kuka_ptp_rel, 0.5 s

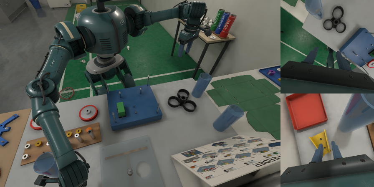R joints 85 41 -103 38 -100 86 -63, 550 -526 90, -17 -35 -92, -89 45 0, 28. L joints 106 56 -84 105 104 -105 51, 426 258 306, 0 0 -100, -3 -100 0, 60. Torso joints 360. Base. Camera 746 -355 693, -49 43 -76, 66 75 1

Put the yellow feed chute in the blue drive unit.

R: PTP_REL {A1 -4.14, A2 -1.47, A3 0.28, A4 -4.84, A5 0.43, A6 -4.12, A7 -2.46}
